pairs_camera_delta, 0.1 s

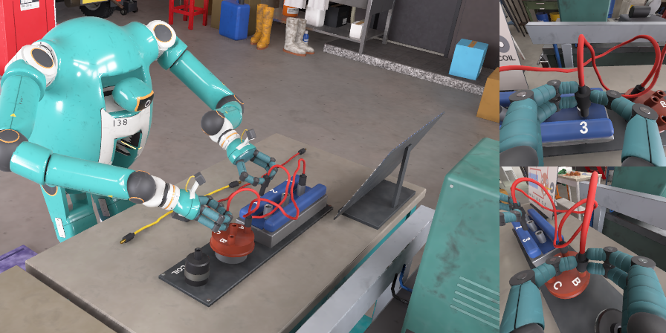R -52 123 1436, 84 33 43, 27 44 -86, 11, tips 0 -16 130, 12 12 130, -12 12 131. L 50 40 1602, 65 70 -30, -65 32 -69, 14, tips 0 17 129, 12 -13 131, -12 -14 130. Base. Camera 922, 10 -89 -45

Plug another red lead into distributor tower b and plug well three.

R: position x=+19 y=+2 z=+7 rotation rx=-0.1 ry=+0.3 rz=-0.3 grip=-11 thumb thumb_x=+0 thumb_y=+14 thumb_z=-8 index index_x=+0 index_y=-11 index_z=-7 middle middle_x=+0 middle_y=-13 middle_z=-8 | L: position x=+16 y=+11 z=-10 rotation rx=-0.9 ry=+0.2 rz=-0.3 grip=-14 thumb thumb_x=+0 thumb_y=-13 thumb_z=-8 index index_x=+0 index_y=+11 index_z=-7 middle middle_x=+0 middle_y=+12 middle_z=-6 | base forward=+0 left=+0 turn_left=+0.0
